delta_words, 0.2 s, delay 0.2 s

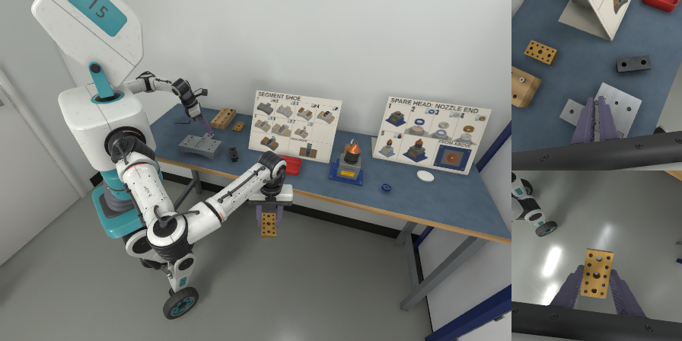R 42 679 492, 0 100 0, 100 0 -3, 50. L -236 674 1058, 37 93 10, 26 0 -96, 8. Base. Camera 779, 0 67 75, 100 0 0

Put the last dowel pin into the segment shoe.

R up 2 close 10 L left 5 down 16 near 71 cw 4 close 8 B500500500
